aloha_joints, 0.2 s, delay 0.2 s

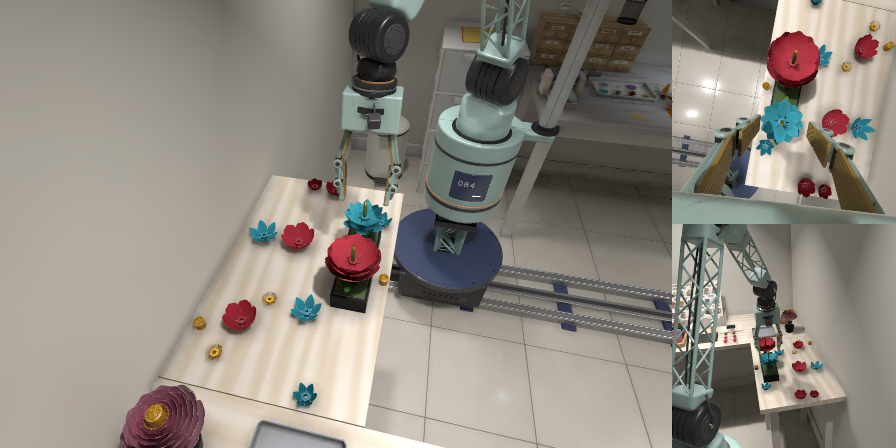R joints 32 19 123 10 31 -43, 575 -307 196, 16 0 -99, 5 -100 1, 92. Torso joints 22. Base. Camera 1278 -208 788, -69 -17 -70, -23 97 0
[0.561, 0.328, 2.144, 0.172, 0.539, -0.758, 0.52, 0.022, 0.000, 0.000, 0.000]

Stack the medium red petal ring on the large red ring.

[0.605, 0.360, 2.057, 0.165, 0.645, -0.965, 0.55, 0.021, 0.000, 0.000, 0.000]
